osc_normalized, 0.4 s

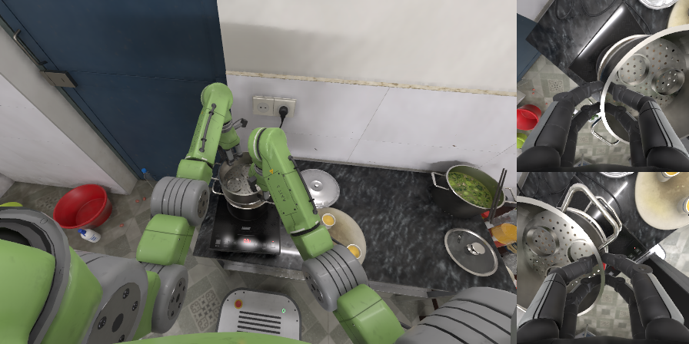R 449 40 1036, 6 4 -100, -69 -72 -7, 0, tips 18 -9 145, 18 5 146, -18 6 145, -18 -8 146. L 574 171 1032, -7 -7 -100, -69 -72 10, 0, tips 18 9 146, 18 -6 146, -18 -6 146, -18 8 145. Base. Camera 105 10 1663, 55 7 -83, 12 -99 0

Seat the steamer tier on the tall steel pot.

[0.003, -0.010, -0.029, 0.000, 0.000, 0.000, 0.99, 0.000, 0.000, 0.000, 0.000, 0.000, 0.000, 0.000, 0.000, 0.000, 0.000, 0.000, 0.000, 0.006, -0.001, -0.027, 0.000, 0.000, 0.000, 1.00, 0.000, 0.000, 0.000, 0.000, 0.006, 0.000, 0.000, 0.000, 0.000, 0.000, 0.000, 0.000, 0.000, 0.000, 0.000]
